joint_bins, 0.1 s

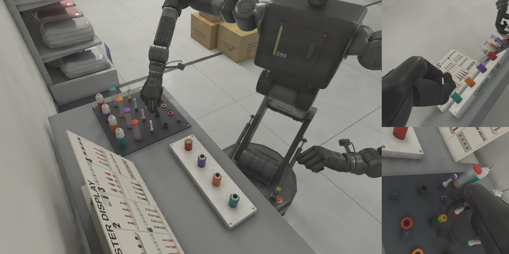R joints 51 95 -80 114 75 -24 6, 364 -416 51, 0 0 -100, 94 35 0, 27, tips 15 26 125, 24 67 125, 6 68 125, -10 40 66, -21 39 60. L joints 7 77 -49 121 38 28 1, 351 176 106, 55 -57 -61, -24 59 -77, 0, tips 35 -65 102, 21 -42 64, 6 -40 64, -10 -38 59, -22 -37 55. Torso joints 278. Base. Camera 916 159 741, -57 -40 -72, -59 80 2

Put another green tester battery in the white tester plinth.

128 128 128 128 128 128 128 44 128 128 128 128 128 128 128 128 128 128 128 128 128 128 128 128 128 128 128 128 128 128 0 128 128 128 128 128 128 128 128 128 128 128 128 128 128 128 128 128 128 128
